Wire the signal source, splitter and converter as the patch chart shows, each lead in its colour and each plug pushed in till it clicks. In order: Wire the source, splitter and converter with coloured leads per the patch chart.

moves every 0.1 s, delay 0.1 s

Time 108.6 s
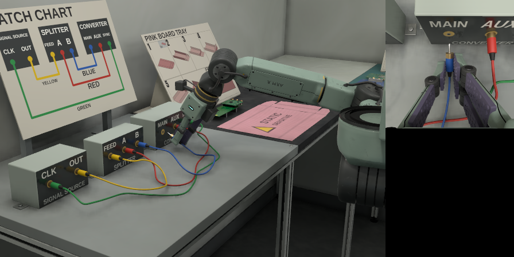C518 R491611580455585528553500585011e604580544

R500500500499500499500
R499498500496500495500
R498496501493500490500
R497494502491500486500
R497494502491500484500
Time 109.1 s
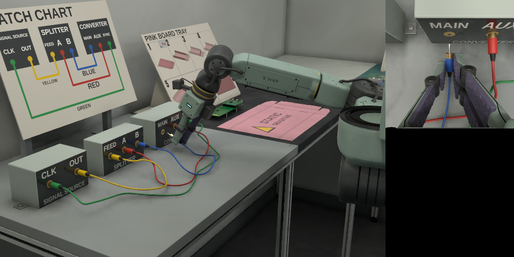C518 R490610580461589524553500585011e600577545

R497494501491500484500
R497493502491501485500
R496494502491501485500
R496495502492500487500
R496497502495500491500
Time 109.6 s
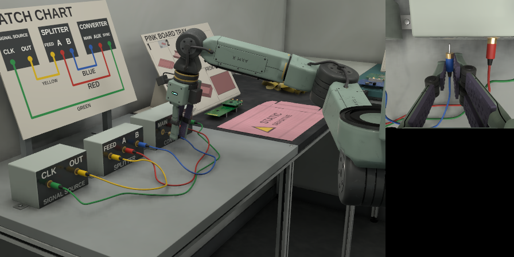C518 R489607581486599508553500585011e580567546

R497498503
R496499503
R495500503
R493501504
R492500505
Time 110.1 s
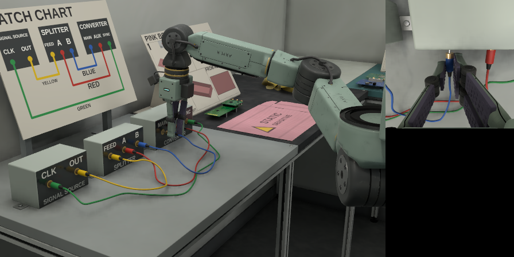C518 R487606582494600503553500585011e571565546

R491500506501500501500
R491500506
hold
hold
hold
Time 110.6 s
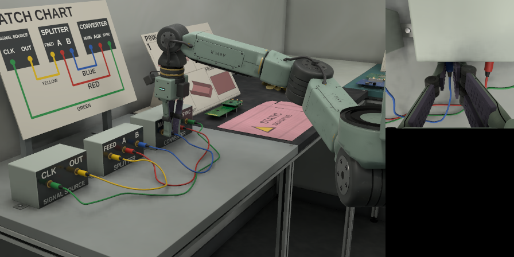C518 R484606584495600503553500585011e567565545

R499500501
R501500499
R502500499
hold
hold
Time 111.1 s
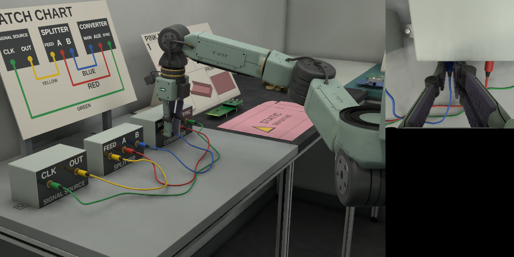C518 R484606584494600504553500585011e569565546

R501500499500500500529
hold
hold
hold
hold
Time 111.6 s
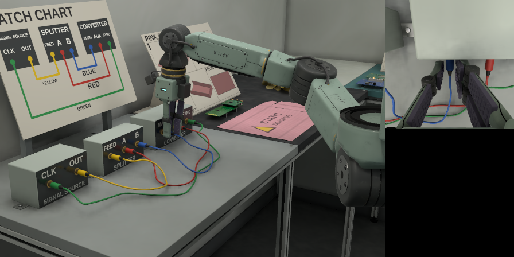C518 R485606583494600504553500585022e569565546

hold
hold
hold
R501498500
R503490497501500501500
R506479492503500503500
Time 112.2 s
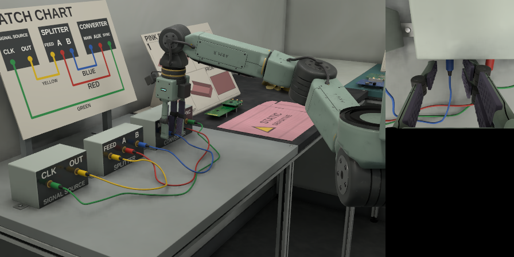C518 R485606583494600504553500585040e569565546

R508466483508500507500
R508457476512500511500
R507453470514500512500
R505454468513500512500
R504455467511500510500e526483491
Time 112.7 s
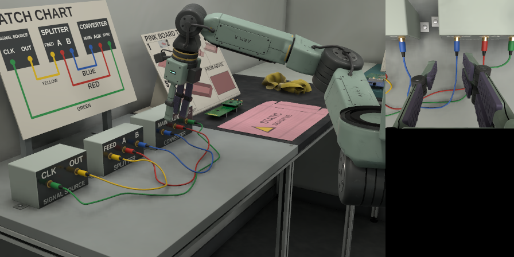C518 R488589574480596520554494584040e585557543

R503455466509500508500
R501455465507500506500
R500458466504500505500e498491496
R500466472502500503500e492497500
R500476480
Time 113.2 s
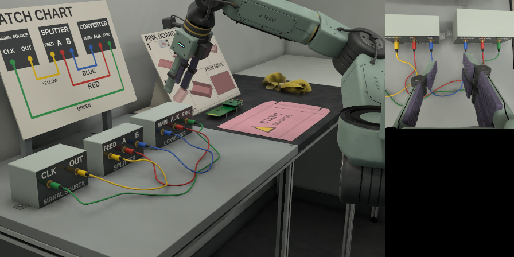C518 R490565556467588535555488582040e593548539

R500487489500500500500
R500495496
hold
hold
hold
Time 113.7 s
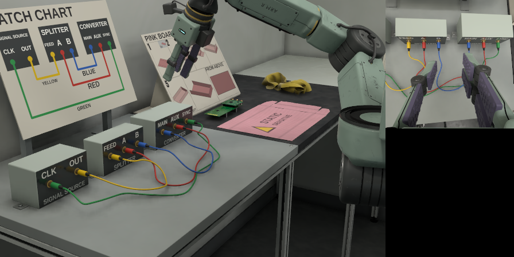C518 R490559551466587536556488582040e591547538

hold
hold
hold
hold
hold
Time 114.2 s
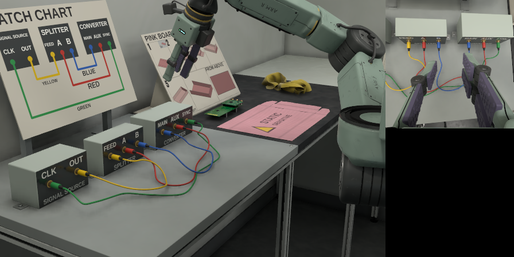C518 R490559551466587535555488582040e591547539

hold
hold
hold
hold
hold
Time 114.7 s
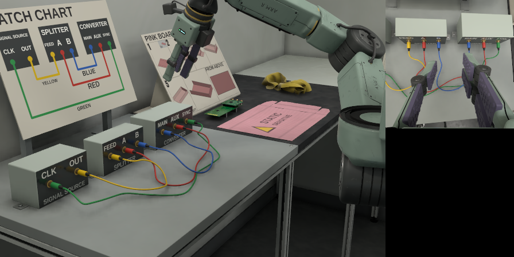C518 R490559551466587535555488582040e591547539

done
